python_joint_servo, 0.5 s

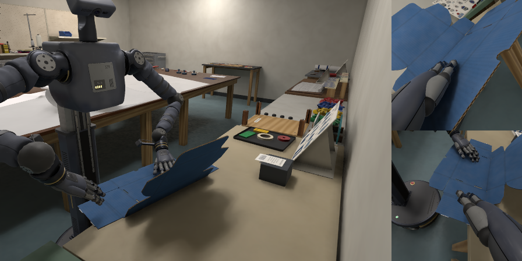R joints 29 74 -44 98 104 -80 -51, 358 -372 884, -41 -10 -91, 27 94 -23, 30, tips 56 104 75, 26 144 97, 4 154 102, -17 142 102, -40 123 85. L joints 24 47 -81 113 -24 -32 68, 381 62 754, 26 -21 -94, -70 63 -34, 30, tips 55 -104 75, 27 -144 95, 4 -154 101, -17 -145 97, -40 -123 85. Torso joints 732. Base. Camera 1001 -723 1347, -48 81 -34, 86 52 3
right.servo_j([0.500, 1.287, -0.766, 1.715, 1.824, -1.388, -0.888])
right.gripper.move(0.030)
right.move_thumb(0.056, 0.104, 0.075)
right.move_index(0.026, 0.144, 0.097)
right.move_middle(0.004, 0.154, 0.102)
right.move_ring(-0.017, 0.142, 0.102)
right.move_little(-0.040, 0.123, 0.085)
left.servo_j([0.414, 0.817, -1.415, 1.966, -0.411, -0.556, 1.191])
left.gripper.move(0.030)
left.move_thumb(0.055, -0.104, 0.075)
left.move_index(0.027, -0.144, 0.095)
left.move_middle(0.004, -0.154, 0.101)
left.move_ring(-0.017, -0.145, 0.097)
left.move_little(-0.040, -0.123, 0.085)
torso.move(0.732)
base.move(0.000, 0.000, 0.000)

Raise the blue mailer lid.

right.servo_j([0.222, 1.591, -0.878, 2.222, 1.544, -0.896, -0.705])
right.move_index(0.027, 0.143, 0.097)
right.move_middle(0.004, 0.153, 0.102)
right.move_ring(-0.018, 0.145, 0.098)
right.move_little(-0.040, 0.123, 0.084)
left.servo_j([0.473, 0.802, -1.464, 1.942, -0.275, -0.612, 1.151])
left.gripper.move(0.016)
left.move_index(0.029, -0.142, 0.096)
left.move_middle(-0.008, -0.131, 0.120)
left.move_ring(-0.016, -0.142, 0.097)
base.move(0.000, 0.000, 0.001)
